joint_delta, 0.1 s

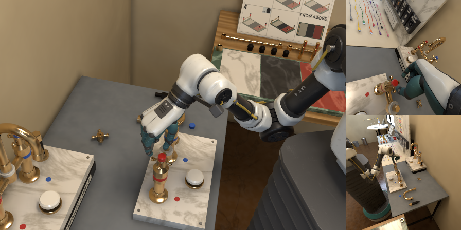R joints 3 18 135 27 -97 -2, 398 -236 228, 1 0 -100, 94 35 1, 17, tips 15 24 125, 15 70 125, 7 44 74, -10 40 66, -22 40 59. Torso joints 449. Base. Camera 551 370 938, -21 -70 -69, -97 21 8

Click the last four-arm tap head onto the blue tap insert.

R520579461581538517501t500499500i500500500m500500500r500500500l500500500 B500500500
